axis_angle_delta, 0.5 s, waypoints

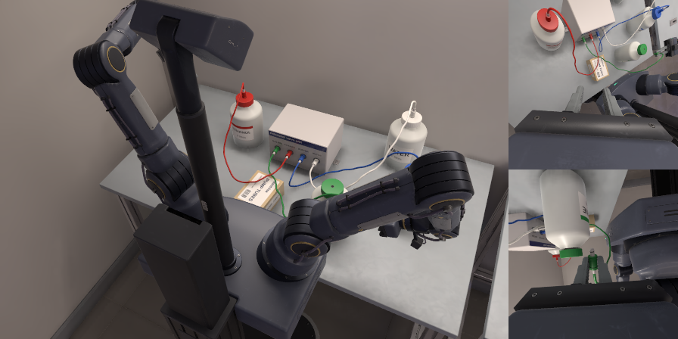R 241 -273 226, 1 92 -38, -100 2 2, 15. L 360 322 441, 3 -49 -87, -48 -77 42, 36. Base. Camera -481 -414 1176, 57 37 -73, 47 -88 -7

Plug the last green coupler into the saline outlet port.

right position: 0.8 3.0 2.6; rotation: 1.00 -0.05 0.06 13.0; gripper: 0.0
left position: -1.4 -0.3 0.3; rotation: 0.37 -0.51 -0.77 22.4
base: 0.0 0.0 0.0
